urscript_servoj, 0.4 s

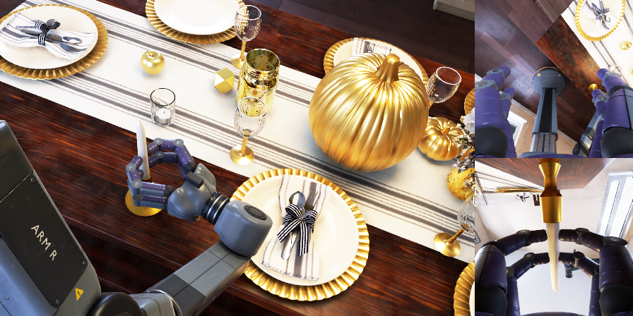R joints -37 8 41 70 -53 91 -39, 276 -465 145, 84 55 0, -55 84 0, 13, tips 22 -17 154, 22 15 154, -22 15 154, -22 -15 154. L joints 93 14 -72 70 -94 109 -34, 613 -67 569, 0 0 -100, 0 -100 0, 151, tips 22 88 176, 22 -88 176, -22 -88 176, -22 88 176. Torso joints 825. Camera -281 -338 900, 52 -34 -79, -40 -91 12
servoj([-0.6393, 0.1318, 0.7127, 1.2131, -0.9269, 1.5870, -0.6874]) # right
rq_move(234) # right
set_thumb([0.022, -0.017, 0.154]) # right
set_index([0.022, 0.015, 0.154]) # right
set_middle([-0.022, 0.015, 0.154]) # right
set_ring([-0.022, -0.015, 0.154]) # right
servoj([1.6164, 0.2365, -1.2506, 1.2196, -1.6448, 1.8966, -0.5932]) # left
rq_move(0) # left
set_thumb([0.022, 0.088, 0.176]) # left
set_index([0.022, -0.088, 0.176]) # left
set_middle([-0.022, -0.088, 0.176]) # left
set_ring([-0.022, 0.088, 0.176]) # left
set_torso([0.825])

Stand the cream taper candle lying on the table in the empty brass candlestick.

servoj([-0.6367, 0.1347, 0.7092, 1.2045, -0.9268, 1.5866, -0.6921]) # right
rq_move(255) # right
set_thumb([0.022, -0.005, 0.147]) # right
set_index([0.022, -0.004, 0.143]) # right
set_middle([-0.022, -0.005, 0.143]) # right
set_ring([-0.022, 0.005, 0.142]) # right
servoj([1.6171, 0.2335, -1.2513, 1.2155, -1.6453, 1.8967, -0.5941]) # left
